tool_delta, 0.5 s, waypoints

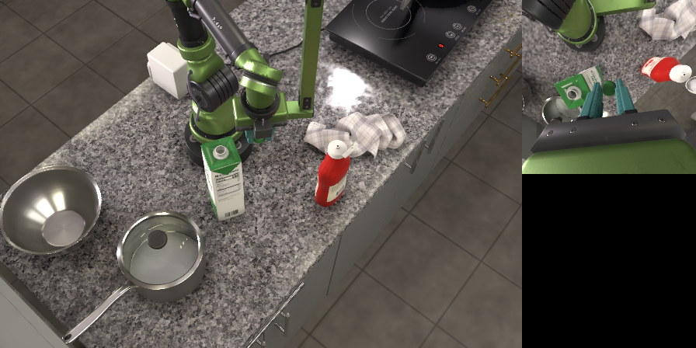R -13 925 675, -3 98 20, 99 0 15, 26. Camera 1187, -1 85 53, 100 1 0

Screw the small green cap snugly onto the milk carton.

R488421480496500521474
